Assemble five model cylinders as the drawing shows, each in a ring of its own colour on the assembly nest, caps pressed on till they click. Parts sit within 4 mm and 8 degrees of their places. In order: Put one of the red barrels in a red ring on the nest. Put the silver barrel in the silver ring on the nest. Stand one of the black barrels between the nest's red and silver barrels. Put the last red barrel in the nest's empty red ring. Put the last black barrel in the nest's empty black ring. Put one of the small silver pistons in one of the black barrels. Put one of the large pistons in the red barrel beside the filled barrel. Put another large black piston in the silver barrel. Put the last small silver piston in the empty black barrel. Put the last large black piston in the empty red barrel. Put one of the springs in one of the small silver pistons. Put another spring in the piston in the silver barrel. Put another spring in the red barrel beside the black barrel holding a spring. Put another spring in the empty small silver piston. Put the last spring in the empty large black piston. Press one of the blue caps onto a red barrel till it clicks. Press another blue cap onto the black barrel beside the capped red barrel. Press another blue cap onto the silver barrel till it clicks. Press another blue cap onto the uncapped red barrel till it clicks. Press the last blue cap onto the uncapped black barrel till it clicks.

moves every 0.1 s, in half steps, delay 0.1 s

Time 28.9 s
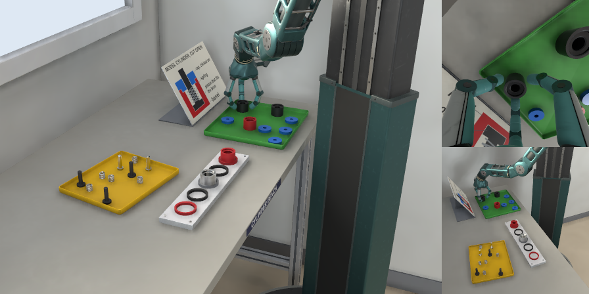C526 R517682693500600500507500400047t500469652i527516652m473516652e538607615

Rt500504500i496498500m504498500
Rt500504500i496498500m504498500
Rt500505500i496498500m504498500
Rt500502499i497498499m502499499
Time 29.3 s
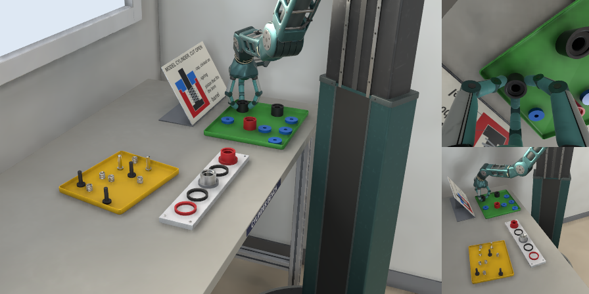C526 R517682693500600500507500400036t500475653i523513653m477513653e538607615

Rt500506497i491495496m508495496
Rt500511495i485491493m515492493
R500498500t500513495i483490492m516491492
R500480500i484491492
R499462496
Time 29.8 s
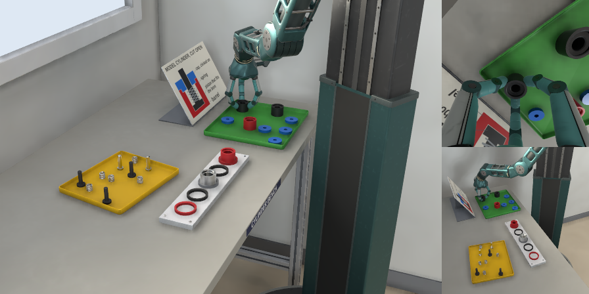C526 R517682693500600500507500400034t500475652i522513652m478513652e538607615

R496458476m515491493
R493464451
R488468424
R484470405500498500500
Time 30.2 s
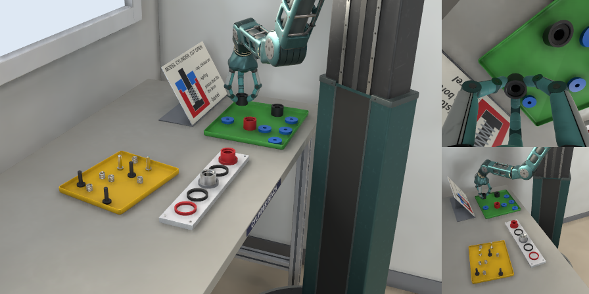C526 R516674687500600501507501400033t500476652i522513652m478513652e540610609

R483474395
R483476393497498500500
R483482390497498500500
R481488388
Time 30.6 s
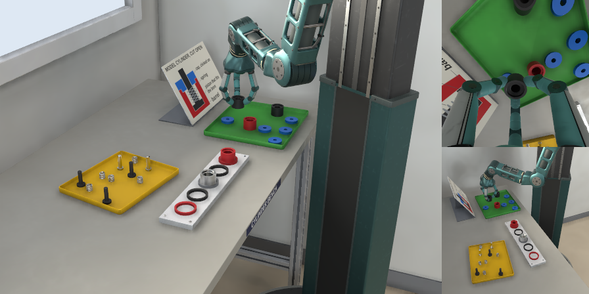C526 R512668665500600501508501400033t500476652i522513652m478513652e543617591

R481492388499498499500
R481494388
R481496388497498500500
R481496388
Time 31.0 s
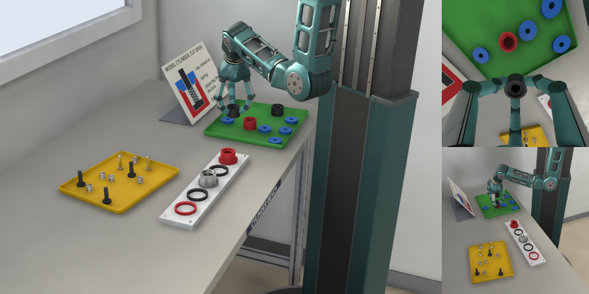C526 R508666642500600501509501400033t500476652i522513652m478513652e550619576

R481498388499496501500
R481500388
R481502388
R478502388497498500500
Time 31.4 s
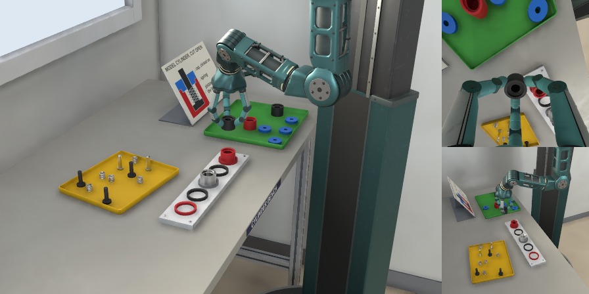C526 R504665619500600501511501401033t500476652i522513652m478513652e561619567

R478508388
R481512391497498500500
R484522402
R486528418497498500500
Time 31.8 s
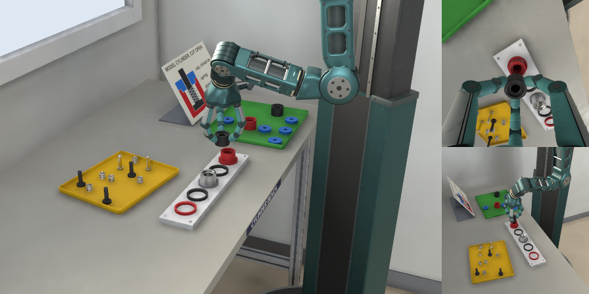C526 R500667596500600501512501401033t500476652i522513652m478513652e567618570

R488532441
R491530463
R496520482
hold
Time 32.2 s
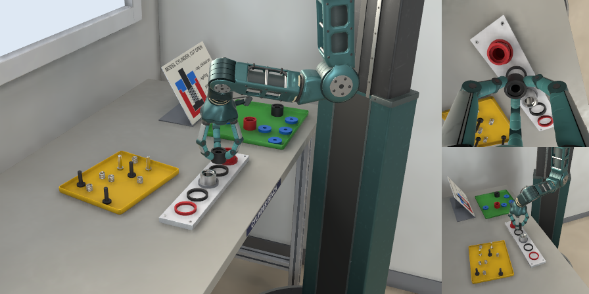C526 R498673585500600500513500401033t500476652i522513652m478513652e566619573

hold
hold
R500516500
R500530500
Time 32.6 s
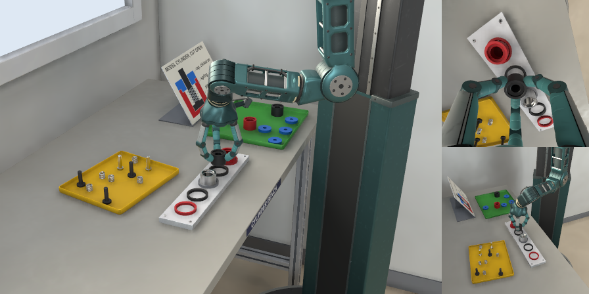C526 R498673585500600500513500401033t500476652i522513652m478513652e566619573

R500534500
R501526501
R500516500
hold
